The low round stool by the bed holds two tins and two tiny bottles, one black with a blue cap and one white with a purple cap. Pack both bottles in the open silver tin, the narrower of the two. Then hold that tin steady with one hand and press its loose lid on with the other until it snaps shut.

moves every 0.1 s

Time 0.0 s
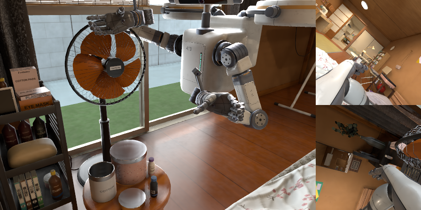C523 R456505457488484402405530507096t515488623i521606624m504606625r487607622l472604602e458521559 L543566400462499408411527537096t515512623i521394624m504394625r487393622l472396602e598603461

hold
Lm500502500
Li498500500m500519499r500511501l500502501
Li496500500m500544485r500542494l502524507
Li495500500m502555462r502563467l506554496
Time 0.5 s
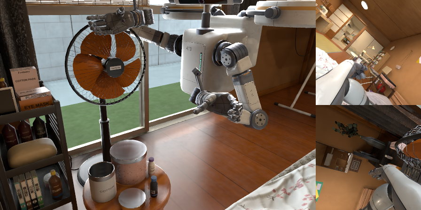C523 R456505457488484402405530507096t515488623i521606624m504606625r487607622l472604602e458521559 L543566400462499408411527537086t515512623i518395624m504428617r487423620l473411608e598603461

Lm502541456r503551448l507561468
Li498500500m502517469r502523457l505538455
Ll501511465
Lm500501494l500500486
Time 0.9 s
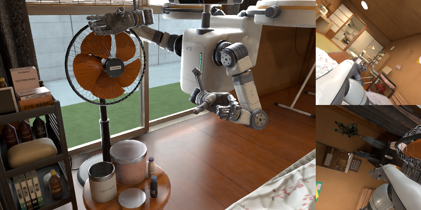C523 R456505457488484402405530507096t515488623i521606624m504606625r487607622l472604602e458521559 L543566400462499408411527537072t515512623i515395624m506456578r490461571l478462564e598603461

Rt500501500i500499500m500499500r500499500l500499500 Lt500499500i500501500m500500496r500499495l500499494
R501499500501500500500t500512501i500488501m500488500r500488500l500491505 L496502497500502499500t500488501i500511501
R503498500502500500500t500511501i500486501l500492504 L490505493500504497500t500486501i500512501
R505496501504501501500t500514501i500487501m500488500r500489500 L484507489500508495500t500485501i500515501
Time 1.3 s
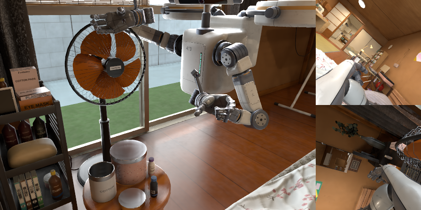C523 R457505457488486402405530507083t515497624i521595625m504597625r488597622l472598606e458520559 L540567399459500409413529539057t515502624i516405625m506456575r490460566l478461560e599603460

R507494501505501501500t500513500i500488500m500488500r500488500l501489503 L478510485501512493500t500487500i500514500
R510492501506501501500t500512500i500489500m500488500r500488500l500487502 L476512483501515492500t500487500i500513500
R512492502508501501500t500512500i500490500m500488500r500488500l500488501 L477511483500516491500t500487500i500512500
R513491502510501502500t500511500i500488500m500488500r500488500l500492499 L477511483501517491500t500489500i500511500
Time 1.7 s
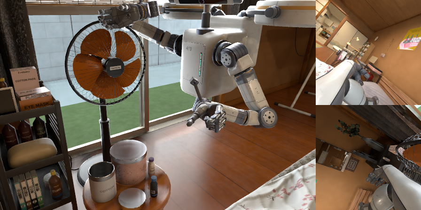C523 R461502458486495401404527512055t515512624i521581626m504583625r488583622l473581610e460515557 L530571392441506419427538556033t515486624i516421625m506456575r490460566l478461560e603599454

R512492501510502502500t500510500i500488500m500488500r500488500l500492499 L478511483501518492500t500491500i500505500
R511493500510502502500t500509500i500487500m500488500r500488500l500490500 L480510483501518492500t500498500i500504500
R510494501510502502500t500509500i500487500m500488500r500487500l500489500 L482510484501517492500t500498500i499502500
R511495501510502501500t500510500i500493500m500488500r500488500l500488500 L483509485500517493500t500497499i500505499m500500499l501500499e513474477
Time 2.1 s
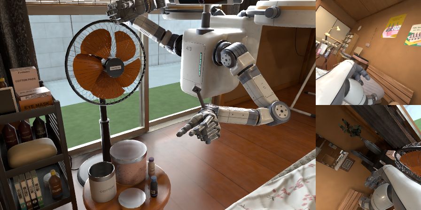C523 R466500458483512402404521520024t515525625i521563626m504565626r487565622l473568609e464508554 L519577385422516440452546575022t515479624i515428625m506456575r490460566l478461560e609590445

R514495500511502501500t500511500i500493500m500494500r500494500l500495500 L483508485500518493500t501485497i501516497m500500497r500500497l501500497e512472477
R515496500511501501500t500504500m500495500r500496500l500495500 L484508485501518492500t500494499i500506499m500500499r500500499l500500499
R515497501510501501500t500505500 L485507485501517492500t499503501i499496501m500500501r500500501l500500501
R515499501510502501500t500504499i500497499m500497499 L485507487501517493500t499508502
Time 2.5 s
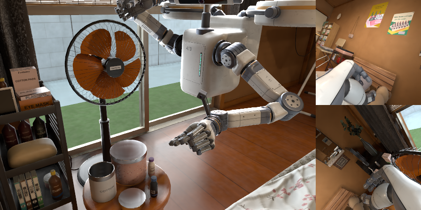C523 R473499459480527406404516525010t515533625i521558626m504559626r487560622l472561609e468501550 L511580379411525463479550584015t515474624i515433625m506456574r490460566l479461559e613579436

R516501500510502501500t501511497i500494498m500496499 L485507487501518493500r500500501
R516503499510501501500t500501500i500501500m500500499 L486507487501518492500
R516504500511501501500i500502500m500501500e515486493 L486506488501517491500i500499500
R515504500511501501500e516485494 L486506489501517491500
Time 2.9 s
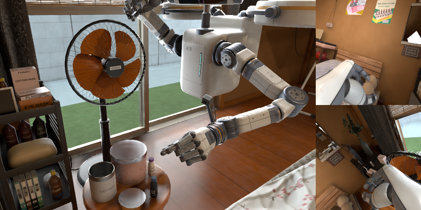C523 R480501459477542412405510529006t515536624i521558625m504558625r487559622l473561609e474495545 L504583375408537488508549587020t515478625i515429625m506456574r490460566l479461560e612572429

R513504501510500501500i500501500e510491491 L487505490500517491500
R511503501510499502500e506496490 L488505491500516490500
R509501501511499502500 L489505493501515490500
R506499502510499502500 L489504494500515489500
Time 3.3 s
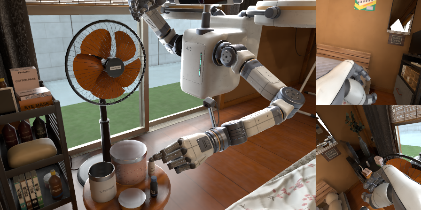C523 R484502460477555420404503530008t515535624i521558625m504558625r487559622l473561609e478492542 L499586372414550510536545582020t515478625i515429625m506456574r490460566l479461560e606571425

R504497502509498502500e508493501 L489503495500515488500
R503496502508498502500e509492504 L489502497500515488500
R503495502506498501500e509493504 L490502500499514487500
R501496502504499501500e507494504 L491502503498512485500
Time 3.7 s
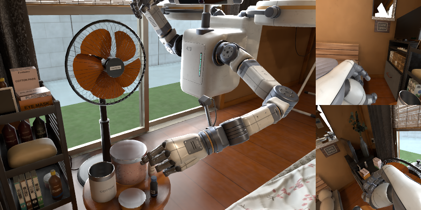C523 R485501461477562425404497527008t515535624i521558625m504558625r487559622l473561609e482489542 L495588372430566527561537570020t515478625i515429625m506456574r490460566l479461560e596567419

R501496502503500501500e506494504 L493500505498510484500
Re505496503 L494499509497507484500
R500499500 L495499512495505483500
R500499500500499500500 L497498516494503483500
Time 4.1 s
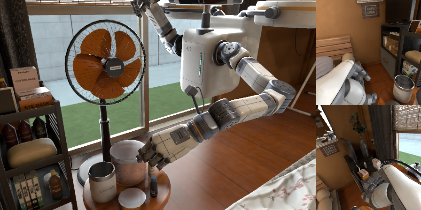C523 R486500461477564427404496527008t515535624i521558625m504558625r487559622l473561609e484487543 L493588376452583529575522562020t515478625i515429625m506456574r490460566l479461560e591561415

L499496519494501483500
R500500500500500500500 L500496521493499483500
L501496523492498483500
L501495522491496484500
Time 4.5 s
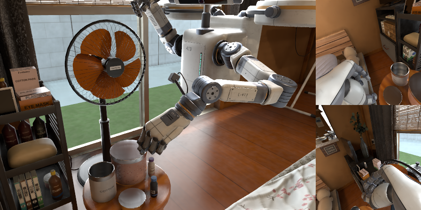C523 R486500461477564427404496527008t515535624i521558625m504558625r487559622l473561609e484487544 L494587386475595518578509562020t515478625i515429625m506456574r490460566l479461560e590556413

L501495521491495484500
L502496522491495485500
L503495523491495487500
L502496520493495489500
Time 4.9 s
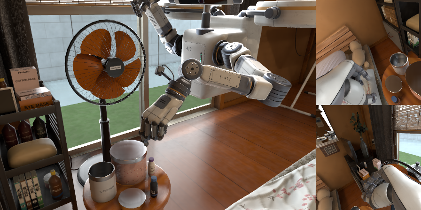C523 R486500461477564427404496527008t515535624i521558625m504558625r487559622l473561609e484487544 L496586395494600503574502567020t515478625i515429625m506456574r490460566l479461560e584555412

L502497514495496492500
L501498508498498496500
L500499504500500498500
hold
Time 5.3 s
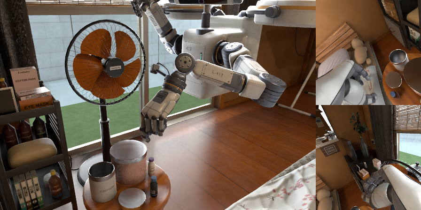C523 R486500461477564427404496527008t515535624i521558625m504558625r487559622l473561609e484487544 L497585398500600500572500569020t515478625i515429625m506456574r490460566l479461560e581555411

hold
hold
R500502500 L500503500
R500508500e500508500 L500508500e501506500
R499516500e500516500 L500516499e501515500
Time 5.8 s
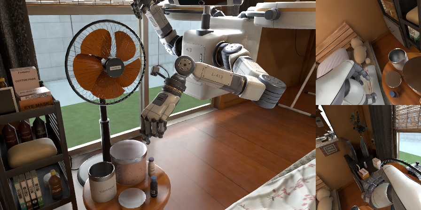C523 R486503461477564427404496527008t515535624i521558625m504558625r487559622l473561609e484488544 L497588398500600500572500569020t515478625i515429625m506456574r490460566l479461560e581556411

R500522500e499521500 L500521499e501521500
R500526500e498522500 L500526500e502522500
R500524500e499521500 L500524500e501521500
R500520500e500520500 L500521500e501520500
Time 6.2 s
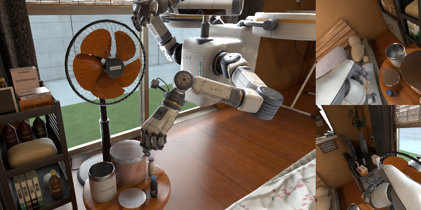C523 R486513461477564427404496527008t515535624i521558625m504558625r487559622l473561609e483498544 L497598398500600500572500569020t515478625i515429625m506456574r490460566l479461560e581566412

R500519500e501520500 L500519500e500520500
R500520500e501520500 L500519500e500521500
R500520500e500520500 L500520500e500521500
R500519500e500520500 L500520500e500520500
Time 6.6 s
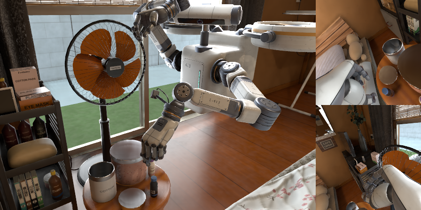C523 R486522461477564427404496527008t515535624i521558625m504558625r487559622l473561609e483507544 L497607398500600500572500569020t515478625i515429625m506456574r490460566l479461560e581575412

R500518500e501520500 L500518500e500519500
R500513500e502519500 L500513500e499518500
R500507500 L500507500
hold
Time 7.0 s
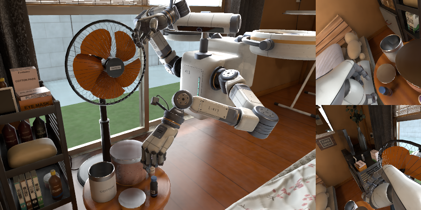C523 R485527461477564427404496526008t515535624i521558625m504558625r487559622l473561609e484514544 L497612398500600500572500569020t515478625i515429625m506456574r490460566l479461560e581582411

hold
R500501500
hold
hold
L500506502
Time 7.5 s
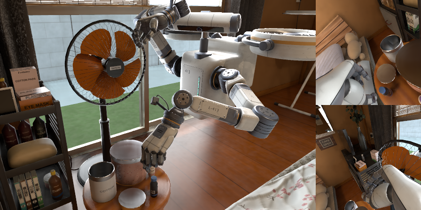C523 R486527462477564427404496527008t515535624i521558625m504558625r487559622l473561609e484514544 L497612398500600500572500569020t515478625i515429625m506456574r490460566l479461560e581582411

L501512504
L501518506499500500500
L500520506
L500518504
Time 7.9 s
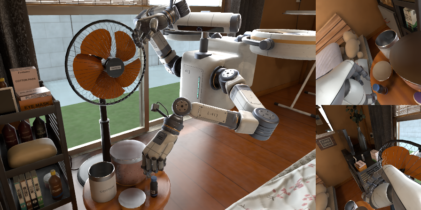C523 R486527462477564427404496527008t515535624i521558625m504558625r487559622l473561609e484514544 L497620400500600500572500569020t515478625i515429625m506456574r490460566l479461560e582584412

L500515503
L500513502
L500511500
L500508500
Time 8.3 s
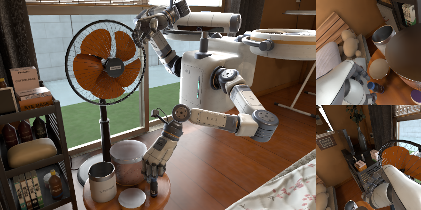C523 R486527462477564427404496527008t515535624i521558625m504558625r487559622l473561609e484514544 L497625400500600500572500569020t515478625i515429625m506456574r490460566l479461560e583586412

L500503500
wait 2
Lt500494500i500505500
hold
Lt500494500i500505500
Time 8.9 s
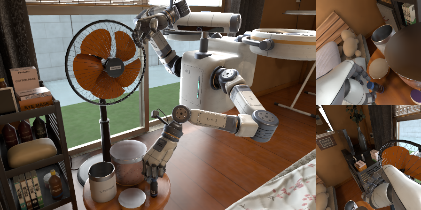C523 R486527462477564427404496527008t515535624i521558625m504558625r487559622l473561609e484514544 L497625400500600500572500569014t515474625i515432625m506456574r490460566l479461560e583586413

Lt500494500i500505500
Li500505500
Lt500495500i500505500
Lt500494500
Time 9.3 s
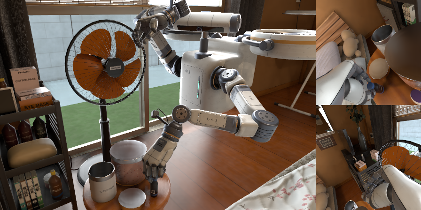C523 R486527462477564427404496527008t515535624i521558625m504558625r487559622l473561609e484514544 L497625400500600500572500569007t515469625i515436626m506456574r490460566l479461560e583586413

Lt501496499i501504499l500500499
Lt501492497i501509497m500500498r500500497l500500498
Lt501489496i502513496m500500497l501500497
L500498500m500500497r500500497
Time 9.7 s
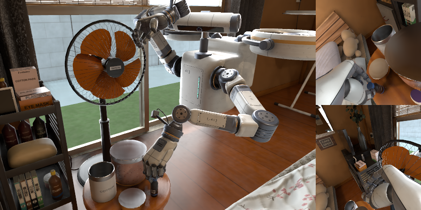C523 R486527461477564427404496527008t515535624i521558625m504558625r487559622l473561609e484514544 L497625400500600500572500569005t515467625i515438625m506456573r490460565l478461558e583586413

L500492500t501488496m500500497r500500497l501499497
L499484500m500500497r500500497
L499476499m500500497r500500497l500500498
L499467499m500500497r500500497l500500498
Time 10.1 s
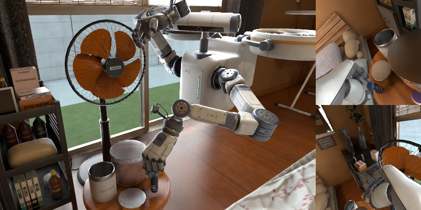C523 R486527461477564427404496527008t515535624i521558625m504558625r487559622l473561609e484514544 L497619400500600499572500569005t515467624i516438626m506456569r490460561l479460555e582584412

L500458500501500500500
L498451500i502512496m500500497r500499497l500499498
L492449500
L480458499500500500500m500500497l500499498
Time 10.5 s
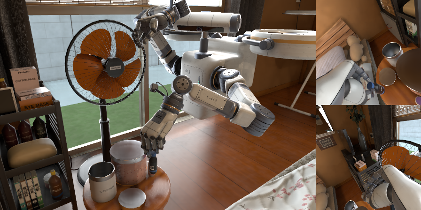C523 R486527461477564427404496527008t515535624i521558625m504558625r487559622l473561609e484514544 L496601400500600500572500569005t515467624i516438625m506456566r490460558l478460553e575579411

L463474499e458487501
L451490499m500499498r500499499l500499499e451490506
L447497498
L447502498
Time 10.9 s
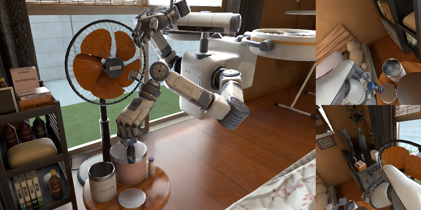C523 R486527462477564427404496527008t515535624i521558625m504558625r487559622l473561609e484514544 L476591400500600501572499569005t515467624i516438625m506455563r490458556l478458551e554574413

L450504499r499498499
L459507499
L473512499498500501500
L487513499
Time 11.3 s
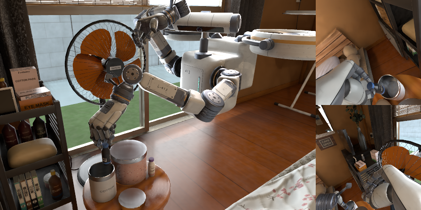C523 R486527462477564427404496527008t515535624i521558625m504558625r487559622l473561609e484514544 L459594399500600501572499569005t515467624i516438625m506455563r490457556l478458551e539572420

L495508499
hold
hold
hold
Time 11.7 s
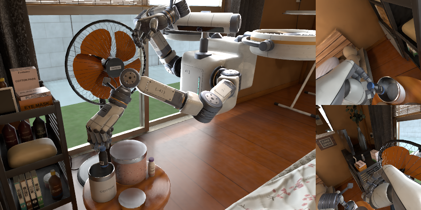C523 R486527462477564427404496527008t515535624i521558625m504558625r487559622l473561609e484514544 L457596399500600500572500569005t515467624i516438625m506455563r490457556l478458551e539573420

L499509499
L499519499
L499531499
L499536500
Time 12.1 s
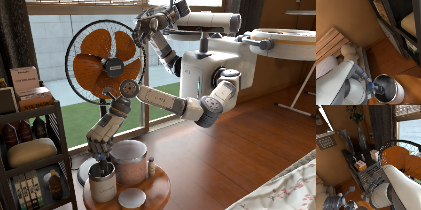C523 R486527462477564427404496527008t515535624i521558625m504558625r487559622l473561609e484514544 L457606399500600500572500569005t515467624i516438625m506455563r490457556l478458551e540577420

L499535500
L500529500
L501522500
L501516500e503504499
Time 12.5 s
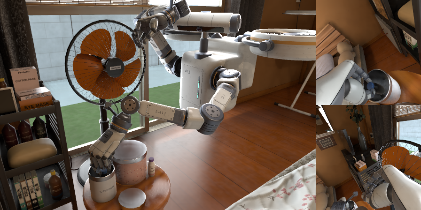C523 R486527462477564427404496527008t515535624i521558625m504558625r487559622l473561609e484514544 L457618399500600500572500569005t515467624i516438625m506455563r490457556l478458551e541584420

L500512500
L500510500
L500507500
L500502500
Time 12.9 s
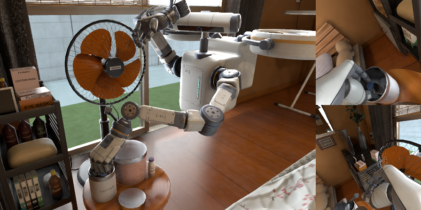C523 R486527461477564427404496527008t515535624i521558625m504558625r487559622l473561609e484514544 L457622399500600500572500569005t515467624i516438625m506455563r490457556l478458551e542585420

hold
Lt502488497
Lt502491498i501509498
L500499500t500497499i500503499
L500496500t500501500i500499500
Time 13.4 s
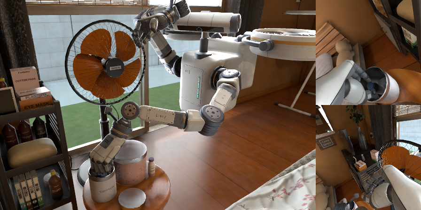C523 R486527461477564427404496527008t515535624i521558625m504558625r487559622l473561609e484514544 L457622399500600500572500569006t515467624i516438626m506455563r490457556l478458551e542585420

L499489500t500503500i500497500
L499481500500499500500t500504500i500496500
L500474500500495500500
L504472502500491500500m500501505r500502504l501502502
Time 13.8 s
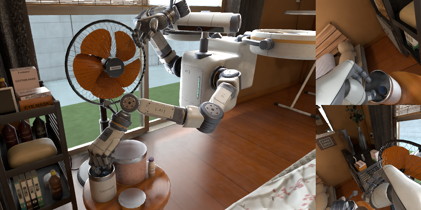C523 R486527461477564427404496527008t515535624i521558625m504558625r487559622l473561609e484514544 L457614399500600500570500571012t515471624i516434626m506455563r490457556l478458551e541582420

L514479510500487500500t500501500m500500506l500501503
L525488518500483500500t500501500i499500500m500500506r500502507l501502506
L532496522500482499500m500499504r500500504l500500504
L535499525501482499500m500500502r500500502l500500502e513504494
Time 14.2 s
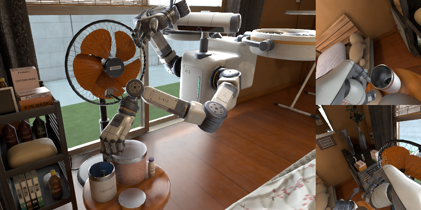C523 R486527462477564427404496526008t515535624i521558625m504558625r487559622l473561609e484514544 L466607406499600499552501586013t515473624i515433626m506455570r490459562l478460556e544581418

L536500526501482499500m500500502r500500502l500500502e511502495
L536500526500482499500m500500502e511495494
L536501527500482499500r500500502e510486493
L536500526501483499500m500500502r500500502l501500501e510472492
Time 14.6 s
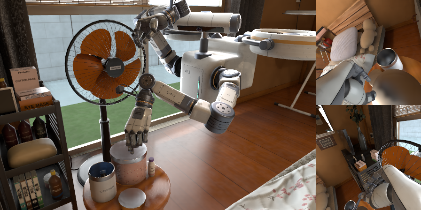C523 R486527461477564427404496526008t515535624i521558625m504558625r487559622l473561609e484514544 L482607417499600499527501596013t515473624i515433626m507455572r490459564l478460558e549579416

L534502523501484499500l501500501e509464493
Re501500500 L529505519501485499500e506467497
L518506512501488499500m500501501e502479499
L508505505501492499500e498491501
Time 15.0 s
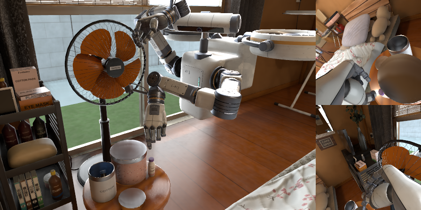C523 R486527462477564427404496526008t515535624i521558625m504558625r487559622l473561609e484514544 L494609425499600500505500600013t515473624i515433626m507456573r490459566l479460559e552567414

L502504501501496499500r500501500e498497501
L501502500
hold
hold
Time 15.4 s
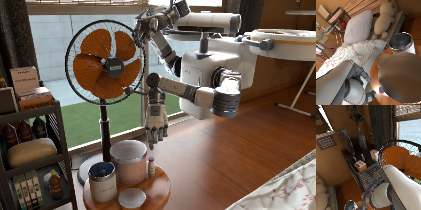C523 R486527462477564427404496527008t515535624i521558625m504558625r487559622l473561609e484514544 L495610426500600500502500600013t515473624i515433626m507457574r490460566l479460559e552566414

L499508501t500505500i500496500e498499501
L498516501e498497501
L499522501e498497501
L499523501e496498502
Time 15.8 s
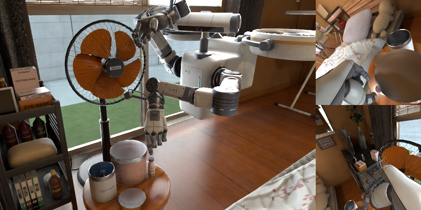C523 R486527461477564427404496527008t515535624i521558625m504558625r487559622l473561609e484514544 L494616426500600501502499600019t515477624i515430626m507457574r490460566l479460559e551565414

L499520500499501500500e496499502
L500515499e498500501
L500512500500500500500e498499501
L500511501e499500500
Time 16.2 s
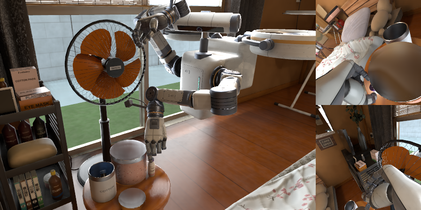C523 R486527462477564427404496527008t515535624i521558625m504558625r487559622l473561609e484514544 L494624426500600500502500600020t515478624i515429626m507457574r490460566l479460559e550565415

L500507500e498501501
hold
hold
hold
Lt500494500i500506500
